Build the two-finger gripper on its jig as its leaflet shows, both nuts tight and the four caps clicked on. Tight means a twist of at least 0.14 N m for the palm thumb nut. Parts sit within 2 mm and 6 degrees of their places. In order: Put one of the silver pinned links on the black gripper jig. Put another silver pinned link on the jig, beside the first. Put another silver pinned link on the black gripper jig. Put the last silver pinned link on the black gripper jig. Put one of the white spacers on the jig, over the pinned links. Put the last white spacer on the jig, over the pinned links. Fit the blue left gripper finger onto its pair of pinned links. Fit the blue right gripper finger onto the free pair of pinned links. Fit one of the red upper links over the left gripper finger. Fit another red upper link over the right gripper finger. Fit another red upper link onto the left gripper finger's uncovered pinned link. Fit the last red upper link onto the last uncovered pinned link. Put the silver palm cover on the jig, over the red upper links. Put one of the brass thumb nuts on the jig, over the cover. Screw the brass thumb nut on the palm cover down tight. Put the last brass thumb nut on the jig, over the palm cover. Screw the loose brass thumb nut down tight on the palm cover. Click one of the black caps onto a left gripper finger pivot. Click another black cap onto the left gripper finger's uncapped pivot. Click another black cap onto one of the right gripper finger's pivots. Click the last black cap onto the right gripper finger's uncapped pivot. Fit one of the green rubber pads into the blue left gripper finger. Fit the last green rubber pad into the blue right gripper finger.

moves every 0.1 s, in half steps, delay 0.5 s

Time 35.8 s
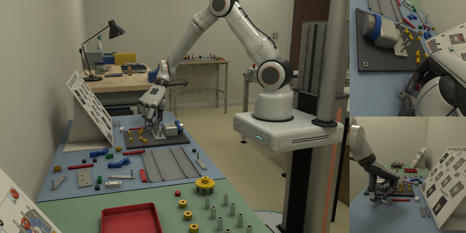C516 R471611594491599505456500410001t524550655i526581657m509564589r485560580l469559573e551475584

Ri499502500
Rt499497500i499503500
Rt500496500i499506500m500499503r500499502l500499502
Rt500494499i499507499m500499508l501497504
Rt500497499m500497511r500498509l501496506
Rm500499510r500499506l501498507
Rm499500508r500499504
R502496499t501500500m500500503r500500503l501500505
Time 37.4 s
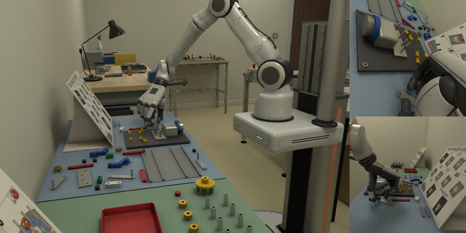C516 R471609594493600503457500410011t525544654i525590657m509562604r486558591l470556584e549476585

R500498500
hold
hold
R502498499500500500500
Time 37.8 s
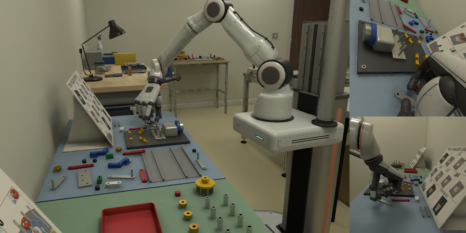C516 R470608595506600498464500407011t525544654i525590657m509562605r486557593l469555584e544483587

hold
R502508499
R502516499
R502516499
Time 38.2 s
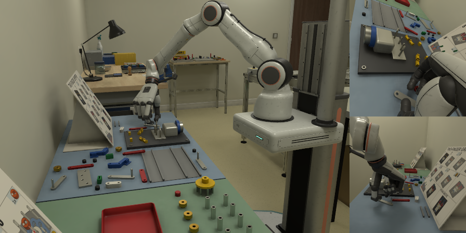C516 R470608595509600497465500406011t525544654i525590657m509562605r486557594l469555584e543484587

R502508499
R502502499
hold
hold
R502498499
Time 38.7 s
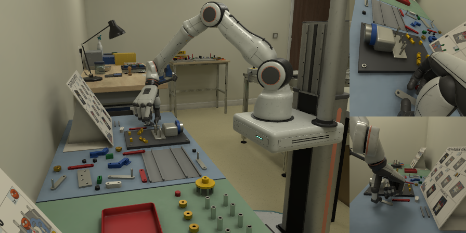C516 R470611595509599496465500406011t525544654i525590657m509562605r486557594l469555584e541485588

hold
hold
R502498496
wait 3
Rt500505500i501495500
hold
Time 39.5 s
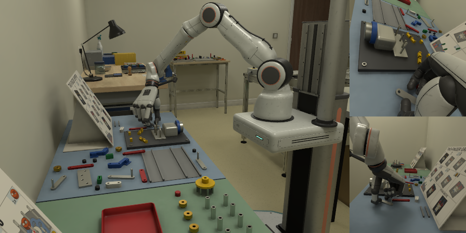C516 R470611594509600497465500406011t525544654i525590657m509562605r486557594l469555584e541485588

Ri501495500
Rt499502500i500495500
Rt499502500i500495500
Rt500502500i501495500
Rt500503500i500495500
Rt500501499i500498499
